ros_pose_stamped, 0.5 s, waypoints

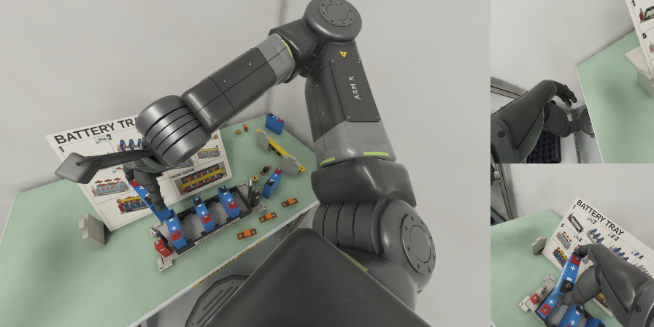R 369 -34 208, -3 24 -97, 99 12 0, 90, tips 15 -4 124, 24 101 125, 6 101 125, -10 43 56, -22 42 51. L 455 341 216, 0 0 -100, -100 0 0, 36, tips 15 -21 124, 24 -72 125, 6 -72 126, -10 -40 66, -21 -39 59. Base. Head -42 45. Camera 84 -53 531, 48 -47 -74, -67 -74 4
right_pose: {position: {x: 0.3688, y: -0.0336, z: 0.2080}, orientation: {x: -0.657, y: -0.744, z: -0.081, w: 0.092}}
right_gripper: {position: 0.0902}
right_thumb: {thumb_x: 0.0151, thumb_y: -0.0039, thumb_z: 0.1241}
right_index: {index_x: 0.0236, index_y: 0.1014, index_z: 0.1245}
right_middle: {middle_x: 0.0062, middle_y: 0.1013, middle_z: 0.1252}
right_ring: {ring_x: -0.0098, ring_y: 0.0431, ring_z: 0.0561}
right_little: {little_x: -0.0218, little_y: 0.0416, little_z: 0.0510}
left_pose: {position: {x: 0.4554, y: 0.3409, z: 0.2157}, orientation: {x: 0.706, y: -0.708, z: -0.001, w: 0.000}}
left_gripper: {position: 0.0359}
left_thumb: {thumb_x: 0.0148, thumb_y: -0.0211, thumb_z: 0.1242}
left_index: {index_x: 0.0238, index_y: -0.0722, index_z: 0.1251}
left_middle: {middle_x: 0.0060, middle_y: -0.0719, middle_z: 0.1257}
left_ring: {ring_x: -0.0097, ring_y: -0.0399, ring_z: 0.0659}
left_little: {little_x: -0.0212, little_y: -0.0388, little_z: 0.0592}
base: {forward: 0.0000, left: 0.0000, turn_left: 0.000}
head: {pan: -0.732, tilt: 0.787}

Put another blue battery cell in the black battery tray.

right_pose: {position: {x: 0.3688, y: -0.0336, z: 0.2093}, orientation: {x: -0.657, y: -0.744, z: -0.081, w: 0.092}}
right_gripper: {position: 0.0755}
right_thumb: {thumb_x: 0.0171, thumb_y: 0.0403, thumb_z: 0.1211}
right_index: {index_x: 0.0223, index_y: 0.0736, index_z: 0.1265}
right_middle: {middle_x: 0.0059, middle_y: 0.0783, middle_z: 0.1242}
right_ring: {ring_x: -0.0099, ring_y: 0.0433, ring_z: 0.0560}
right_little: {little_x: -0.0211, little_y: 0.0408, little_z: 0.0516}
left_pose: {position: {x: 0.4552, y: 0.3412, z: 0.2158}, orientation: {x: 0.706, y: -0.708, z: -0.001, w: 0.000}}
left_thumb: {thumb_x: 0.0149, thumb_y: -0.0215, thumb_z: 0.1243}
left_index: {index_x: 0.0239, index_y: -0.0718, index_z: 0.1259}
left_middle: {middle_x: 0.0060, middle_y: -0.0720, middle_z: 0.1257}
left_ring: {ring_x: -0.0098, ring_y: -0.0399, ring_z: 0.0655}
left_little: {little_x: -0.0206, little_y: -0.0389, little_z: 0.0589}
base: {forward: -0.0087, left: -0.0074, turn_left: -0.085}
head: {pan: -0.729, tilt: 0.787}
